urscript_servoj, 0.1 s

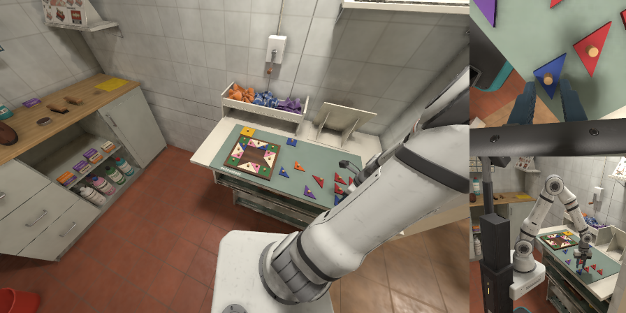R joints 47 17 132 0 31 -88, 315 -272 58, 0 0 -100, 66 -75 0, 29. Torso joints 455. Base. Camera 0 156 662, 64 5 -76, 8 -100 0
servoj([0.8169, 0.2885, 2.3091, -0.0012, 0.5448, -1.5424])
rq_move(189)
set_torso([0.455])
set_base([0.000, 0.000, 0.0000])

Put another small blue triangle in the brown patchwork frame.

servoj([0.8113, 0.3252, 2.3185, -0.0012, 0.4982, -1.5368])
set_base([0.000, 0.000, -0.0005])
